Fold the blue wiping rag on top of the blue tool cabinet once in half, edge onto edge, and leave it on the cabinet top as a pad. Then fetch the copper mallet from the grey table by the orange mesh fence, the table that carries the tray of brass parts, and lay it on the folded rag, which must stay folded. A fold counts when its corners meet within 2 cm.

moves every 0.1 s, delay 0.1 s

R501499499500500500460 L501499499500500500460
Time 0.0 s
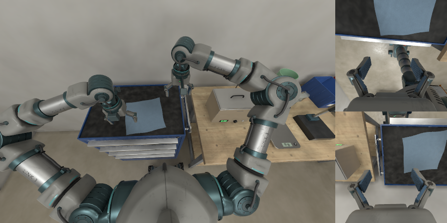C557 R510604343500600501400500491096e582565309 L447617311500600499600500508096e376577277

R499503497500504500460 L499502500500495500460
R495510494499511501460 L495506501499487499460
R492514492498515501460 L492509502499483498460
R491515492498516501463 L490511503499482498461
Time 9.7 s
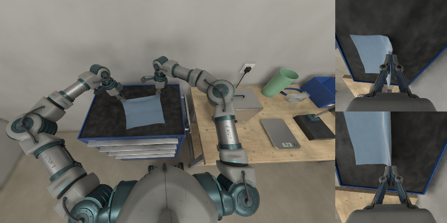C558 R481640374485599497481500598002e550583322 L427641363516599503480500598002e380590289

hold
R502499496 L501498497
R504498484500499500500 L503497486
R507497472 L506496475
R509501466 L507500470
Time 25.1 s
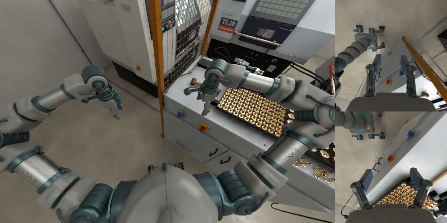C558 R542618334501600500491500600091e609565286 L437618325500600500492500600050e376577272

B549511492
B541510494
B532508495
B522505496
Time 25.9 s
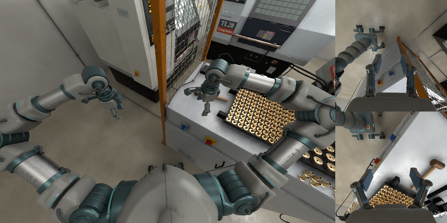C558 R542618334501600500491500600091e609565289 L438618325500600500492500600050e375577276

hold
hold
hold
hold
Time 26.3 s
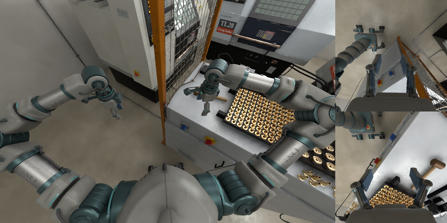C558 R541618334501600500491500600091e608565289 L437618325500600500492500600050e374577276

hold
hold
R501499502
R503500516500503500500
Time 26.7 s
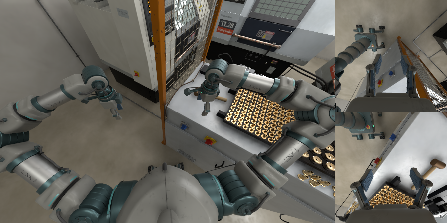C557 R542618334501600500491500600091e608565290 L437618325500600500492500600050e375577276

R506501531500506500500
R508501542500508500500
R509501546500509500500e482502519
R510502548501510500500e479502520
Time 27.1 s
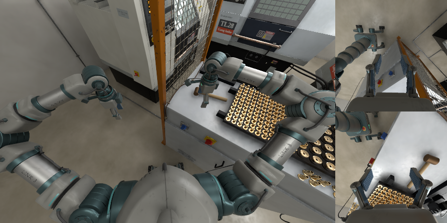C557 R544619349500600499500501600091e605566295 L437618325500600500492500600050e375577276

R509501548502509500500
R509502547501509500500
R509503547501509500500
R509509546502509499500
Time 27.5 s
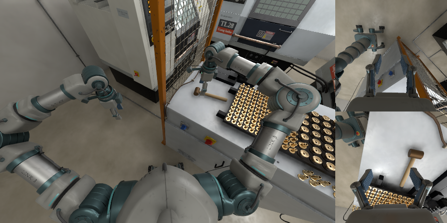C557 R548620371500600499515501599091e595569304 L437618325500600500492500600050e375577276

R509516544502510499500
R507526537501510500500
R506534530501509500500
R505535522502508500500
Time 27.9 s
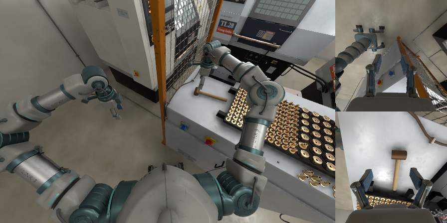C558 R552630389500600498529502596091e585577314 L437618325500600500492500600050e375577275

R503530515502506500500
R502516507
R501504501501501500500
hold
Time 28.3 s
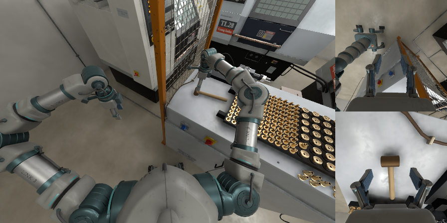C558 R553640395500600499536501593091e581584319 L437618325500600500492500600050e375577275

hold
R499516498501501499500
R498532498
R498532498
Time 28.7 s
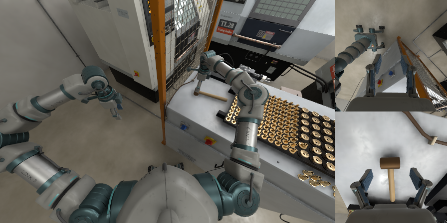C558 R553646395501600500537500593091e582585319 L437618325500600500492500600050e375577276

R500523499
R501511498
hold
R500498498
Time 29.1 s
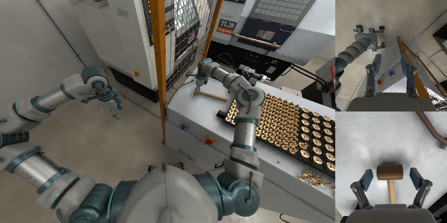C558 R553654395501600500537500593091e583590320 L437618325500600500492500600050e375577275

R500499498501500500460
R500499499500500500460
R501498499500500500460
R500498498500500500460
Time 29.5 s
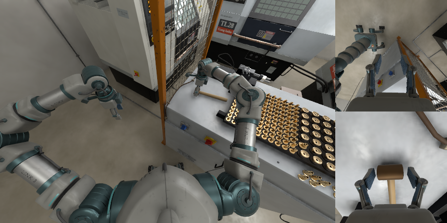C558 R552654395501600500537500593072e583590320 L437618325500600500492500600050e375577275

R500498498500500500460
R500498499500500501490
R500498498500500500490
R500498498500500500490
hold
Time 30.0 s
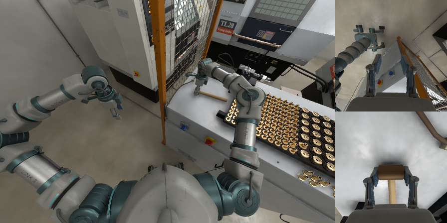C558 R552654395501600500537500593058e583590320 L437618325500600500492500600050e375577275

hold
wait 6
R500481498
R500464498
R500449498
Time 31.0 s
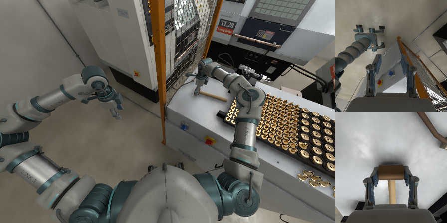C558 R552652394500600500537500593058e583589320 L437618324500600500492500600050e374577275

R499442495
R497442487501498500500
R495449476500495500500
R494463462500492500500
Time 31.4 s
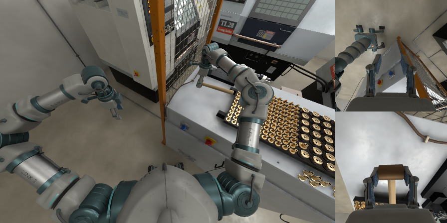C558 R552630392500600501536499593058e582580316 L437618324500600500492500600050e374577275

R493476452500490500500
R492486446499489500500e528486477
R492491445498489500500e525489478
R491494444498489500500e524493478
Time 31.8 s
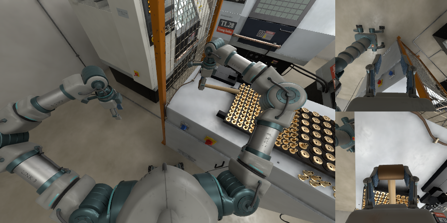C558 R549620374500600502522498598058e594571306 L437618325500600500492500600050e374577275

R490495444499490500500e522496480
R490495444499489500500e519497481
R491494445499489500500e516497483
R491495451499491500500e512498486
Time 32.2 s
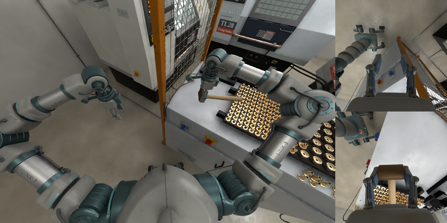C558 R545619350500600501506499600058e605569296 L437618325500600500492500600050e374577275

R493495461499492500500e508499490
R496497477e503500496
R498497492e500499500
Re499500502
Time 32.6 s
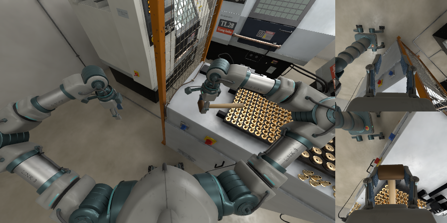C557 R542618334500600501495499600058e610568291 L437618325500600500492500600050e374577276

hold
hold
B493501504
B481503512
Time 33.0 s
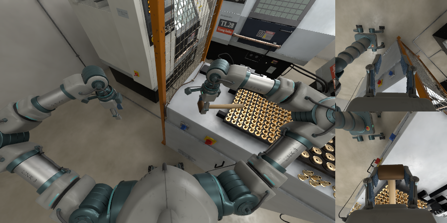C558 R542618334500600500495500600058e610568290 L437618325500600500492500600050e374577276

B469504520
B458505527
B449506532
B442506536
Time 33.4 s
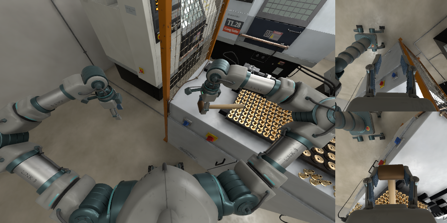C558 R542618333500600500495500600058e609568289 L437618324500600499492501600050e373577274

B439506539
B439506539
B442506537
B447505534
